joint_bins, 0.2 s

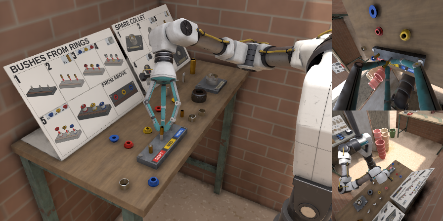R joints 67 33 -55 115 107 -89 -167, 441 55 62, -38 54 -75, -49 -81 -33, 14, tips 0 -12 200, 16 9 200, -9 5 200. Torso joints 285. Base. Camera 16 610 573, 50 -68 -54, -80 -60 0

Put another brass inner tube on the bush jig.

127 128 128 128 127 128 127 0 128 128 128 128 128 128 128 128 128 128 128 128 128
